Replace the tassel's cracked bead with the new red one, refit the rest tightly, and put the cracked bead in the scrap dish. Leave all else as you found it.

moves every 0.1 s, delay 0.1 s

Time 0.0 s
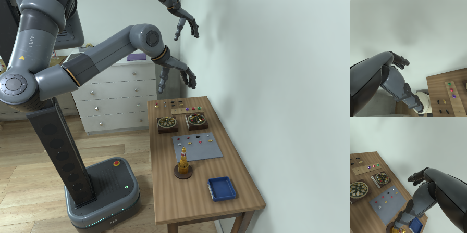C536 R501588417505600498586496551096t517487622i529606624m506607625r482607621e404560364 L512568515500600504412502452096t517513622i529394623m506393625r482393621e425515560

hold
B500500497
B500500490
B500500480
R500500499 B500500469
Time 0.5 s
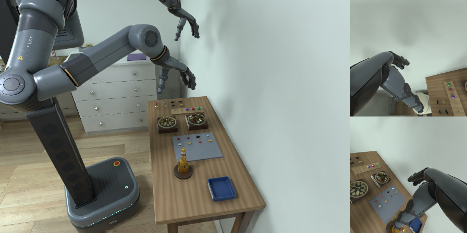C536 R500587413505600498588496548096t517487622i529606623m506607625r482607621e401559363 L513568511500600504411502455096t517513622i529394623m506393625r482393621e428515558

R500500498 L500500498 B500500460
L500500497 B500500451
B500500444
R499500499 L500499499 B500500438
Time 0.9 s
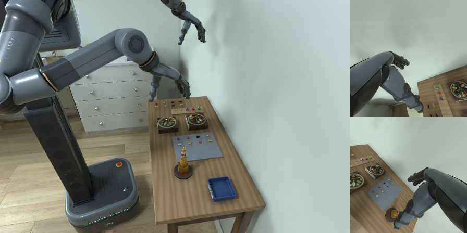C536 R492588395505600497593496535096t517487622i529606623m506607625r482607621e387559359 L519568489500600504405502468096t517513622i529394623m506393625r482393621e441515549

B500500432
B500500427
B500500422
R499500499 B500500420
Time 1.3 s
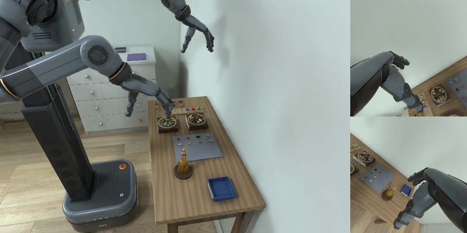C536 R474588370504600496599496514096t517487622i529606623m506607625r482607621e364559359 L521568457501600504401502489096t517513622i529394623m506393625r482393621e458515531

B500500419
B500500420
B500500421
B500500423
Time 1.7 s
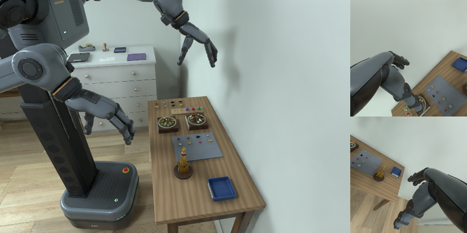C536 R449588347503600496599496490096t517487622i529606623m506607625r482607621e339559363 L515568420502600504401502513096t517513622i529394623m506393625r482393621e472515508

B500500427
B500500432
B500500439
B500500447
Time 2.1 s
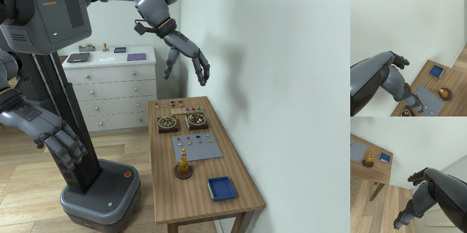C536 R423588334503600495595496469096t517487622i529606623m506607625r482607621e319559372 L503568391503600503406502534096t517513622i529394623m506393625r482393621e480515486

R501499501 B500500454
B500500463
R501500501 L501500501 B500500472
R501500501 L501500501 B500500482
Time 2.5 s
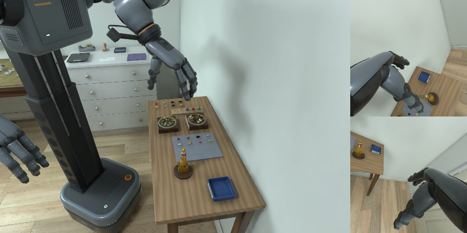C536 R408588328502600495591496458096t517487622i529606623m506607625r482607621e309559379 L494568376503600503411502545096t517513622i529394623m506393625r482393621e482515473

L501500502 B500500491
R502500501 L501500502 B506500498
B519500501
B534500501
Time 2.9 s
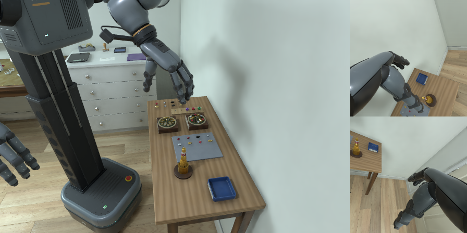C536 R408587327502600494590495457096t517487622i529606623m506607625r482607621e311560378 L494567373504600502411502546096t517513622i529394623m506393625r482393621e485515470

B545500500
B551500500
B551500500
B545500500
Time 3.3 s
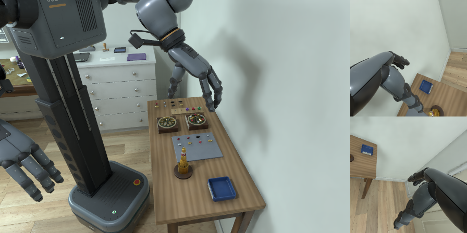C536 R429588316501600495590496457096t517487622i529606623m506607625r482607621e329560368 L516569362503600503411501546096t517513622i529394623m506393625r482393621e504515460

B533500500
B518500500
hold
hold
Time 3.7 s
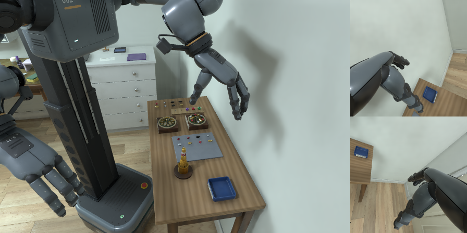C536 R437588312501600495590497457096t517487622i529606623m506607625r482607621e338560364 L524568358503600503411501546096t517513622i529394623m506393625r482393621e512515456

hold
hold
hold
hold
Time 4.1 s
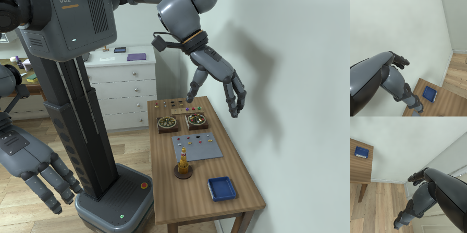C536 R436588313502600495590496457096t517487622i529606623m506607625r482607621e338560364 L523568359503600502411502546096t517513622i529394623m506393625r482393621e512515456

hold
hold
hold
hold
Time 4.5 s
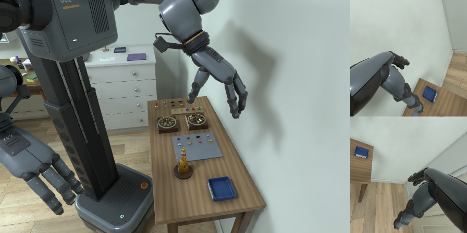C536 R436588313502600495590496457096t517487622i529606623m506607625r482607621e338560364 L523568359503600502411502546096t517513622i529394623m506393625r482393621e512515456

R501502500 L501502500
R501506500e500506500 L501506500e500506500
R500512500e500513500 L500512500e500513500
R499517500e500518500 L499517500e500518500
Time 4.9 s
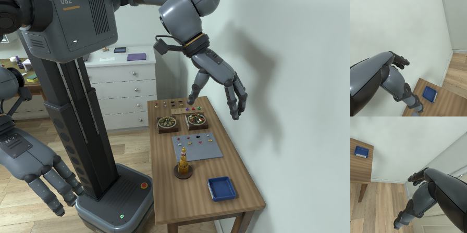C536 R436591313502600495590496457096t517487622i529606623m506607625r482607621e338562364 L523571359503600503411502546096t517513622i529394623m506393625r482393621e512518456

R500521500e500520500 L500521500e500520500
R500526500e500522502 L500526500e500523500
R500524500e500521501 L500524500e500522500
R500522500e500521500 L500523500e500521500
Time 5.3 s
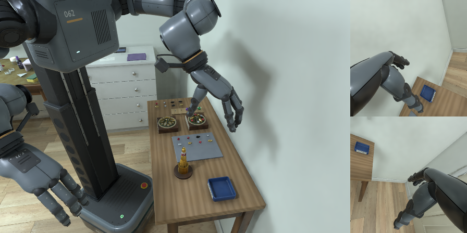C536 R436601313502600495590496457096t517487622i529606623m506607625r482607621e338571365 L523581359503600503411502546096t517513622i529394623m506393625r482393621e512527456

R500520501e500521500 L500521501e500521500
R500520501e500521500 L500520501e500521500
R500521500e500521500 L500520500e500521500
R500521500e500521500 L500521500e500521500
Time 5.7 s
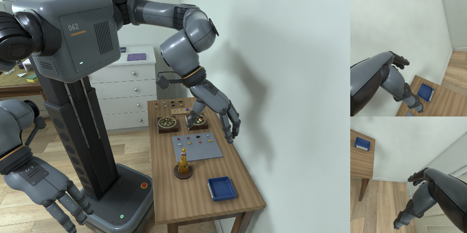C536 R436610313502600495590496457096t517487622i529606623m506607625r482607621e338581365 L523591359503600502411502546096t517513622i529394623m506393625r482393621e512537456

R500521500e500521500 L500521500e500521500
R500520500e500521500 L500521500e500521500
R500520500e500520500 L500520500e500520500
R500519501e500519500 L500519500e500519500
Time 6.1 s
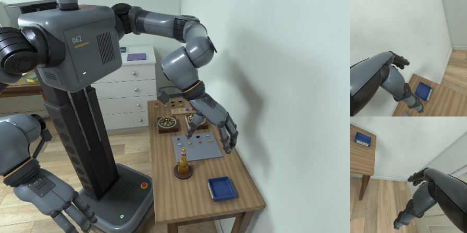C536 R436620313502600495590496457096t517487622i529606623m506607625r482607621e338590365 L523600359503600502411502546096t517513622i529394623m506393625r482393621e512546456

R500518501e500519499 L500518501e500519500
R500519500e500520499 L500519501e500520500
R500520500e500521500 L500520500e500521500
R500520500e500521500 L500520500e500520500
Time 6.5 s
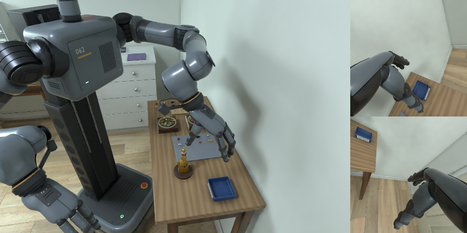C536 R436628313502600495590496457096t517487622i529606623m506607625r482607621e338599365 L523608359503600502411502546096t517513622i529394623m506393625r482393621e512555456

R500517500e500520499 L500517500e500519500
R500511500e500516498 L500511500e500515500
Re500508498
hold
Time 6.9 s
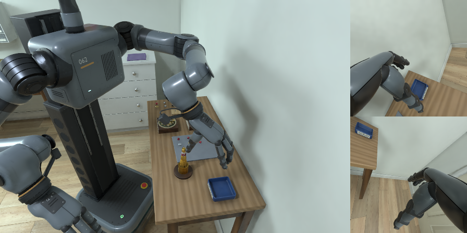C536 R436633313502600495590496457096t517487622i529606623m506607625r482607621e338605364 L523614359503600503411502546096t517513622i529394623m506393625r482393621e512561456

hold
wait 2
L500501500
Rr500495501
Rr502473499
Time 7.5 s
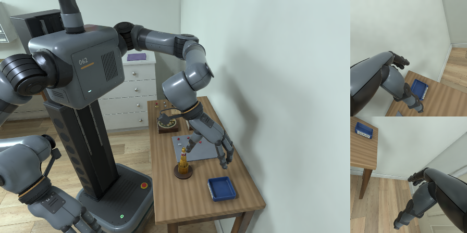C536 R436633313502600495590496457096t517487622i529606623m506607625r482607621e338605364 L523614359503600503411502546096t517513622i529394623m506393625r482393621e512561456

Rr505441478
Rr504440453
Rr502463448
hold
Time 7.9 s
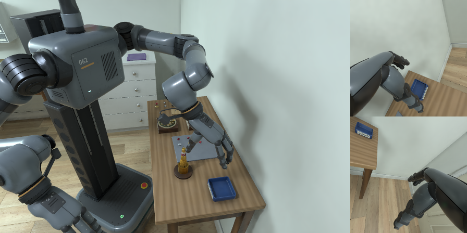C536 R436633313502600495590496457096t517487622i529606623m506607625r487543590e338605364 L523614359503600503411502546096t517513622i529394623m506393625r482393621e512561456

Rr500499490
Rr500500496
Rr500500498
Lr500505501
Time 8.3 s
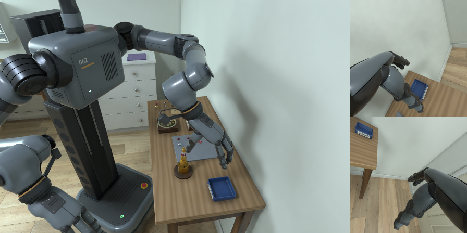C536 R436633313502600495590496457096t517487622i529606623m506607625r487540567e338605364 L523614359503600503411502546096t517513622i529394623m506393625r482393621e512561456

Lr502527499
Lr505559479
Lr504560453
Lr502538449
